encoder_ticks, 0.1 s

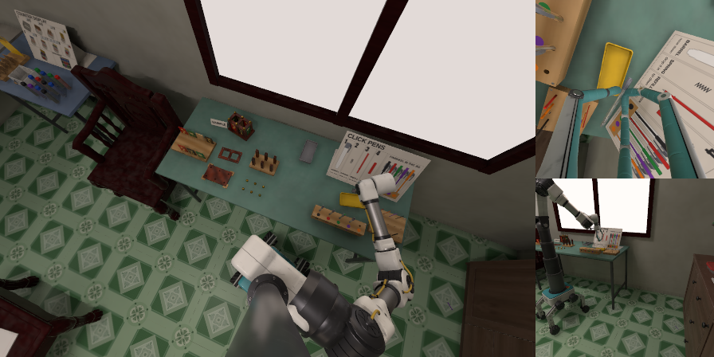R joints 37 25 -56 94 36 -86 33, 611 -113 892, 22 5 -97, 93 30 23, 5, tips 0 -15 199, 5 3 199, -5 4 199. Torso joints 539. Base. Head 39 69. Camera 18 28 2038, 28 23 -93, 63 -78 0
2470,2338,1414,3114,2453,1073,2423,5,0,-15,199,5,3,199,-5,4,199,539,0,0,2048,2493,2830

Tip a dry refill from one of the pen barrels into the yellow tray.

2508,2282,1333,3011,2417,1046,2369,0,0,-9,198,-2,-2,196,1,-1,196,539,0,0,2048,2493,2830
